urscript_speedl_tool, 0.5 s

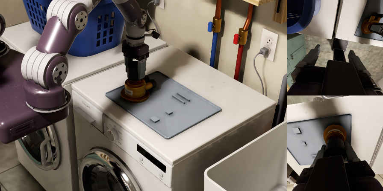R -14 921 1544, 0 100 0, -70 0 72, 58. L -241 740 1665, 0 100 0, 65 0 -76, 94. Base. Camera 1031, 1 55 83, 100 -2 0

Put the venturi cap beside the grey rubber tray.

speedl(in_tool([0.000, -0.001, -0.040, 0.00, 0.00, 0.00]), a=5) # right
rq_move(126) # right
speedl(in_tool([0.000, 0.000, 0.000, 0.00, 0.00, 0.00]), a=5) # left
rq_move(0) # left
set_base([0.000, 0.000, 0.000])
